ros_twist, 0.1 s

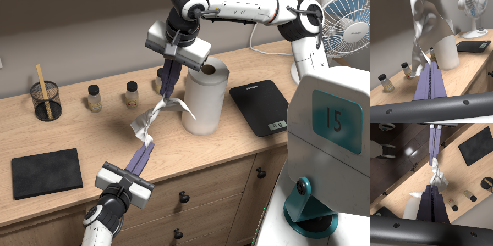R 452 -201 1179, 11 1 -99, 99 -3 11, 2. L 471 -148 1008, 5 -99 -15, -99 -2 -15, 2. Camera 176 516 1962, 19 -62 -76, -92 -39 9

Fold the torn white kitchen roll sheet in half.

right_twist: {linear: {x: -0.036, y: -0.012, z: -0.006}, angular: {x: 0.08, y: -0.17, z: -0.18}}
right_gripper: {position: 0.000}
left_twist: {linear: {x: 0.012, y: 0.074, z: 0.039}, angular: {x: 0.48, y: -0.50, z: 0.39}}
left_gripper: {position: 0.003}
